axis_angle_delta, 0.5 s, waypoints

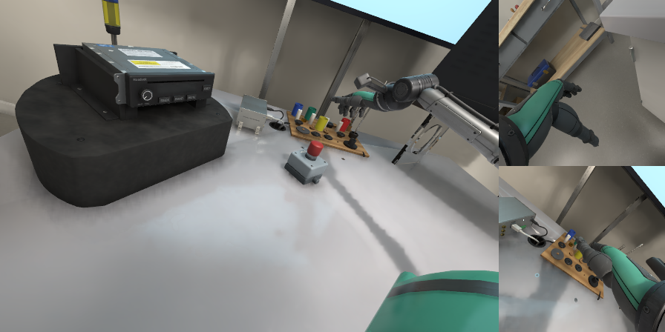R 505 -732 887, 21 -16 -96, 75 -60 26, 0, tips 64 95 80, 23 81 105, 5 84 111, -14 79 106, -32 68 91. L 450 280 668, -1 0 -100, -82 -57 1, 96, tips 15 12 123, 21 -106 124, 4 -106 125, -13 -107 122, -28 -104 102. Base. Head -42 18. Camera 247 -62 1090, 53 -64 -56, -61 -74 26

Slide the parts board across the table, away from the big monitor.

right position: 1.9 -9.4 -8.1; rotation: -0.69 -0.72 0.07 4.0; gripper: 0.0; index: 0.0 0.0 0.0; middle: 0.0 -0.1 -0.1; ring: 0.0 0.0 0.0; little: 0.0 0.0 0.0
left position: 0.0 0.0 -0.1
base: 0.0 0.0 0.0
